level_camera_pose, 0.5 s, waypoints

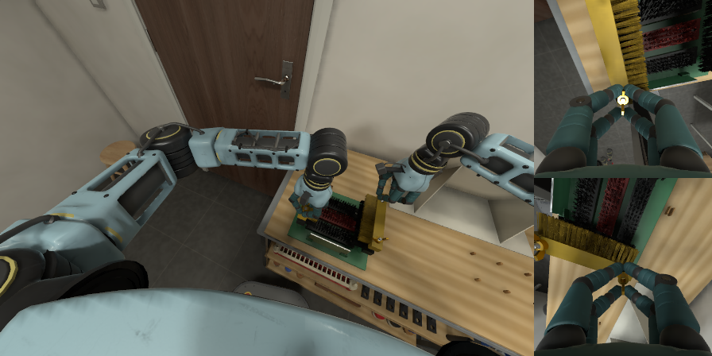R 343 442 255, -2 100 1, 7 -1 100, 0, tips 18 -6 131, 19 8 131, -19 7 131, -19 -7 130. L 109 455 223, 1 100 1, 78 0 -63, 0, tips 19 8 131, 19 -7 131, -19 -8 131, -19 7 131. Base. Head 11 54. Camera 612, 0 81 58, 100 0 0
R586610314498600501507499600000t500500500i500500500m500500500r500500500 L527614306501600501578500437000t500500500i500500500m500500500r500500500 B500500500 E500500

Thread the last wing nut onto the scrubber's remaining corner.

R586614314498600501507499600001t500509496i500484492m500486493r500515492 Lt500491496i500515492m500516492r500486493 E499500
